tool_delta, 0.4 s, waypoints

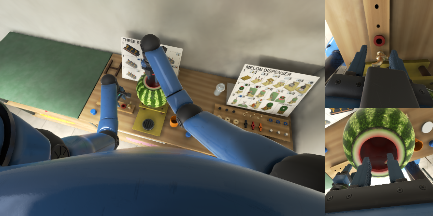R -47 647 463, 0 100 1, 89 1 -46, 36. L -270 849 424, 0 100 -1, 50 0 87, 50. Base. Camera 962, 0 91 41, 100 0 0

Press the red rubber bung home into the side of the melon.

R500500500 L501502567500500501500 B500500500
